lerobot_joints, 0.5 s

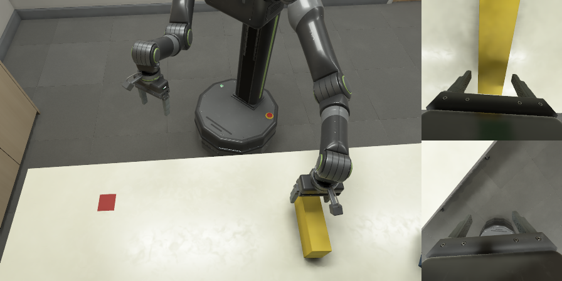R joints 56 -20 68 -5 -113 19, 605 53 872, 11 9 -99, 12 -99 -7, 92. L joints 38 55 50 44 -101 18, 530 636 827, 0 0 -100, 67 -75 0, 92. Torso joints 629. Camera 978 628 1666, -41 -35 -84, -65 76 0
{"right_j1.pos": 56.0, "right_j2.pos": -20.1, "right_j3.pos": 67.7, "right_j4.pos": -4.7, "right_j5.pos": -113.4, "right_j6.pos": 18.7, "right_grip.pos": 84, "left_j1.pos": 37.7, "left_j2.pos": 55.5, "left_j3.pos": 49.9, "left_j4.pos": 44.5, "left_j5.pos": -100.6, "left_j6.pos": 18.3, "left_grip.pos": 84, "t1.pos": 629.3}

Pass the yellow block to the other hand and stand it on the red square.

{"right_j1.pos": 55.9, "right_j2.pos": -20.1, "right_j3.pos": 67.7, "right_j4.pos": -4.8, "right_j5.pos": -113.5, "right_j6.pos": 18.7, "right_grip.pos": 84, "left_j1.pos": 36.6, "left_j2.pos": 53.2, "left_j3.pos": 46.5, "left_j4.pos": 43.0, "left_j5.pos": -96.0, "left_j6.pos": 16.8, "left_grip.pos": 84, "t1.pos": 629.3}
